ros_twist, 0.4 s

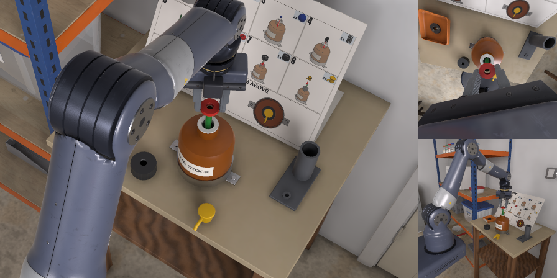R 548 -92 950, 0 -1 -100, 27 -96 1, 34. Camera -127 -230 1910, 53 10 -84, 28 -96 6

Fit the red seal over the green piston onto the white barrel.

twist: {linear: {x: -0.001, y: 0.000, z: -0.006}, angular: {x: 0.00, y: 0.00, z: 0.00}}
gripper: {position: 0.021}
